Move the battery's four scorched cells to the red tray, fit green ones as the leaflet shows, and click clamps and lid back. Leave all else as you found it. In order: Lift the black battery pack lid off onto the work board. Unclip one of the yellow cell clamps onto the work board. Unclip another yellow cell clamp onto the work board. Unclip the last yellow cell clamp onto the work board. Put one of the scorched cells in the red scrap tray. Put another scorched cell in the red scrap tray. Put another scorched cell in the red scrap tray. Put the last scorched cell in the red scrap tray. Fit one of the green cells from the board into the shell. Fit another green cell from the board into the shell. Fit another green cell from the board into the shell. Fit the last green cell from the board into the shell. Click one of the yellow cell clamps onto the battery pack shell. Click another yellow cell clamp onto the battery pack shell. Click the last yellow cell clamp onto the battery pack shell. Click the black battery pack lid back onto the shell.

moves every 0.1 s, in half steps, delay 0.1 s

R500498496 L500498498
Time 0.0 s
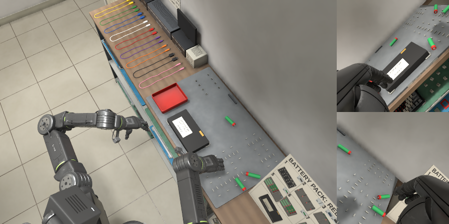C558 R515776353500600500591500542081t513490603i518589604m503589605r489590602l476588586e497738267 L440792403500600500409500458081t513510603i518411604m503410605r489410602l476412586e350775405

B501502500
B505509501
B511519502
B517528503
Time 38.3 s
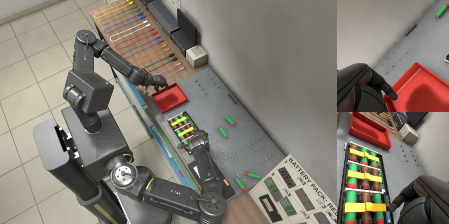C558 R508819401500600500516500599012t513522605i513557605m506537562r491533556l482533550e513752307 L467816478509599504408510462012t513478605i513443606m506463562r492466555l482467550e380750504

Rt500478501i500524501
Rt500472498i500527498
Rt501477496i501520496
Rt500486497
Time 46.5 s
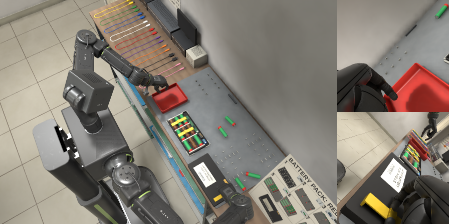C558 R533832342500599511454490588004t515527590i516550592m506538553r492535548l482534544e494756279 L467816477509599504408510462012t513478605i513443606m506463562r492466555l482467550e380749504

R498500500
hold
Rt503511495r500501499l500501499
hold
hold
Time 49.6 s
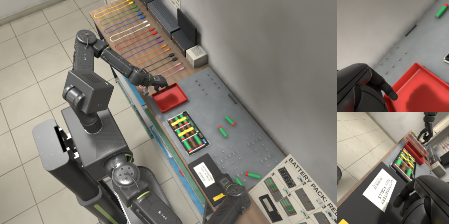C558 R528823352501599510454491588015t514520590i514559591m506536563r492534556l482533550e493754279 L467816477509599504408510462012t513478605i513443606m506463562r492466555l482467550e380749504

R424494658e564504575
R422496662496498502500e569498587
R420496661e570504605
R420496661498498500500e569502619
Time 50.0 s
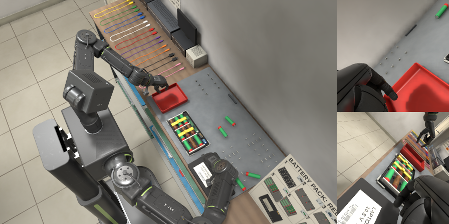C558 R518822376499600507453493588015t514520590i514559591m506536563r492534556l482533550e502755288 L467816477509599504408510462012t513478605i513443606m506463562r492466555l482467550e380749504

R420496661498498500500e566496635
R420498661498498500500
R424498656498498500500
R427498648498500500500
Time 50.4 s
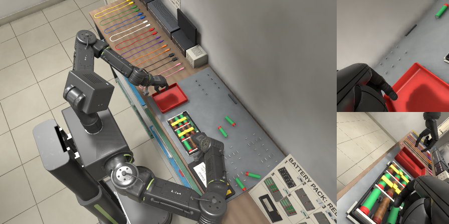C558 R506822401499600505452495587015t514520590i514559591m506536563r492534556l482533550e513754308 L467816477509599504408510462012t513478605i513443606m506463562r492466555l482467550e380750504

R435504627498500502500e522496635
R449514600
R467524565
R483528535
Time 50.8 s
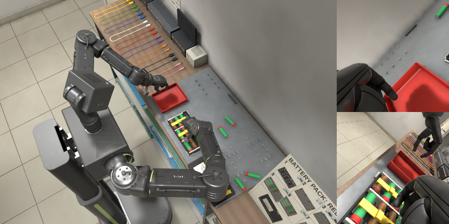C558 R497823421498600503452496587015t514520590i514559591m506536563r492534556l482533550e518754329 L467816478509599504408510462012t513478605i513443606m506463562r492466555l482467550e380750504

R493526513
R498522502
R500516498
hold
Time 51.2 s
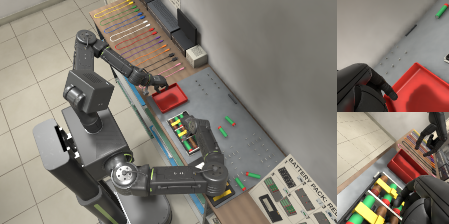C558 R495827424497600504452495587015t514520590i514559591m506536563r492534556l482533550e518756335 L467816478509599504408510462012t513478605i513443606m506463562r492466555l482467550e380750504

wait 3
R498498498
R498500498
R498514500
R498528500500500498500
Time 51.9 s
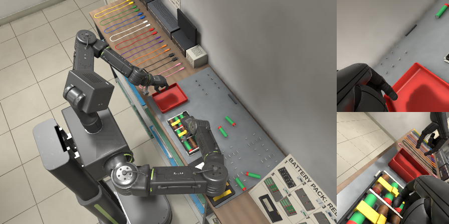C558 R495828424498600504452495587015t514520590i514559591m506536563r492534556l482533550e518757335 L467816478509599504408510462012t513478605i513443606m506463562r492466555l482467550e380750504

R498540500
R498540500
R498530498
hold
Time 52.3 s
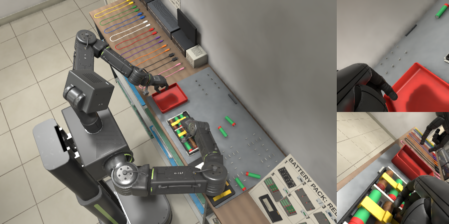C558 R495833424498600504452496587015t514520590i514559591m506536563r492534556l482533550e517760336 L467816478509599504408510462012t513478605i513443606m506463562r492466555l482467550e380750504

hold
hold
R500502498500498500500t500502500i500497500
Rt501504500i501495500
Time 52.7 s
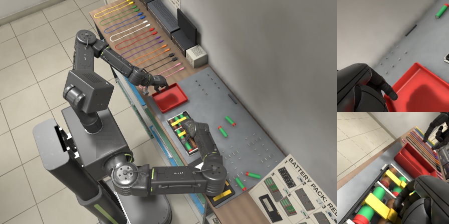C558 R495835424498600504452496587015t514520590i514559591m506536563r492534556l482533550e517761337 L467816478509599504408510462012t513478605i513443606m506463562r492466555l482467550e380750504

Rt501504501
R498502498500500500500i501495500
Rt500502501i500496501
Rt500502501i500495501
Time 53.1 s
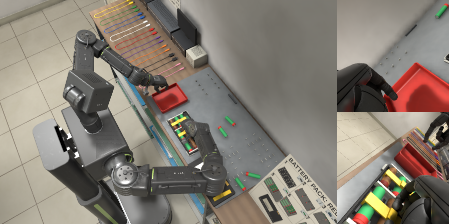C558 R495835424498600503451496587008t514524590i515553591m506536563r492534556l482533550e517761337 L467816478509599504408510462012t513478605i513443606m506463562r492466555l482467550e380750504

R498504498t500499500i500495500
Rt500497500i501495500
Rt501503499i501496498m500500499r500500499
R500502498t501510497i501493496m500500497r500500497l500500498
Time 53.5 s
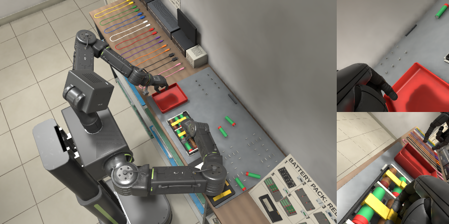C558 R495835424498600504451496587007t514523590i515549591m506536563r492534556l482533550e517761337 L467816478509599504408510462012t513478605i513443606m506463562r492466555l482467550e380750504

R500500496t502515495i502490494l501500498
R500498496m500500497
R498496498i502488493m500500497r500500498l501500498
R498494498t501512495i501487493r500500498
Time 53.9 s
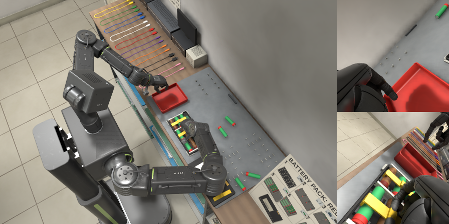C558 R495835424498600503451496587004t515527589i517549592m506536559r492534553l483533548e517761337 L467816478509599504408510462012t513478605i513443606m506463562r492466555l482467550e380750504

Rm500500497r500500498l500500498
R498494498
R500492498i503487491m500500497r500500498l500500498
R500480498
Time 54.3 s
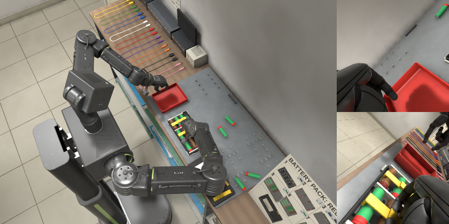C558 R495834424498600503451496587004t514527589i515550592m506536556r492534551l482533546e517761337 L467816478509599504408510462012t513478605i513443606m506463562r492466555l482467550e380750504

R500470498e502480502
R498462498m500501498r500501498l500501499
R498464498
R498474498
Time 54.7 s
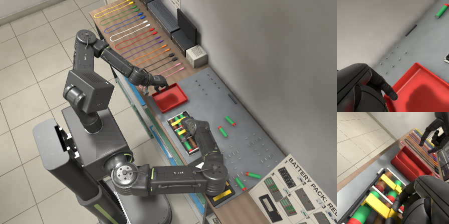C558 R495830424498600504451496587004t514527589i515550592m506537554r492534549l482534544e517758336 L467816478509599504408510462012t513478605i513443606m506463562r492466555l482467550e380750504

hold
Rr499501499l500501499
hold
hold
hold
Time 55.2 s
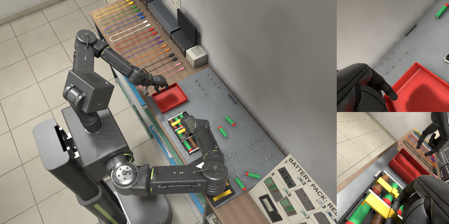C558 R495828424498600504451496587004t514527589i515550592m506537553r491535547l482535543e518756336 L467816478509599504408510462012t513478605i513443606m506463562r492466555l482467550e380749504

hold
hold
R498500496
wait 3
R507490481
R513484465
R527484434
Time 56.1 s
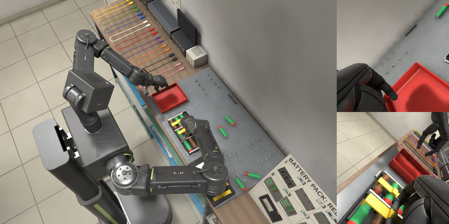C558 R496828423498600503451496587004t514527589i515550592m506537553r491535547l482535543e518756335 L467816478509599504408510462012t513478605i513443606m506463562r492466555l482467550e380749504

R539490405502500502500
R551494376e480508375
R559498357502498504500e469506360
R565498347502498504500e459502361
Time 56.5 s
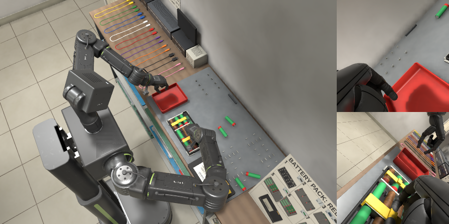C558 R502826409498600505451495587004t514527589i515550592m506537553r491535547l482535543e516756322 L467816478509599504408510462012t513478605i513443606m506463562r492466555l482467550e380749504

R566500343502498504500e450500365
R568502342502498504500
R570502340502498502500
R570500342502498502500
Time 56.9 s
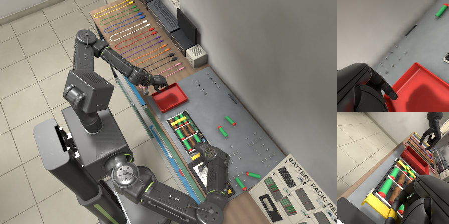C558 R512826385496600507451492587004t514527589i515550592m506537553r491535547l482535543e509757300 L467816477509599504408510462012t513478605i513443606m506463562r492466555l482467550e380750504

R568502344502498502500
R560510361502498504500
R549522382
R532532419t502511496i503486491r500501500
